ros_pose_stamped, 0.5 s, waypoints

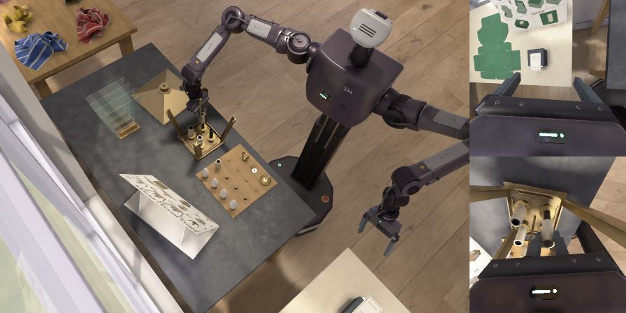R 334 -513 146, -2 26 -97, -100 -8 0, 24. L 450 424 398, 41 22 -88, -27 -90 -35, 110. Base. Camera 1126 221 1725, -40 -26 -88, -64 77 7
right_pose: {position: {x: 0.3335, y: -0.5127, z: 0.1463}, orientation: {x: -0.729, y: 0.672, z: 0.096, w: 0.088}}
right_gripper: {position: 0.0244}
left_pose: {position: {x: 0.4497, y: 0.4235, z: 0.3979}, orientation: {x: -0.955, y: 0.169, z: -0.191, w: 0.149}}
left_gripper: {position: 0.1100}
base: {forward: 0.0000, left: 0.0000, turn_left: 0.000}

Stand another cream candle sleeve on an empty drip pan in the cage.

right_pose: {position: {x: 0.3340, y: -0.5129, z: 0.0960}, orientation: {x: -0.729, y: 0.672, z: 0.096, w: 0.088}}
right_gripper: {position: 0.0000}
left_pose: {position: {x: 0.4501, y: 0.4234, z: 0.3977}, orientation: {x: -0.956, y: 0.169, z: -0.190, w: 0.149}}
base: {forward: 0.0000, left: 0.0001, turn_left: 0.000}
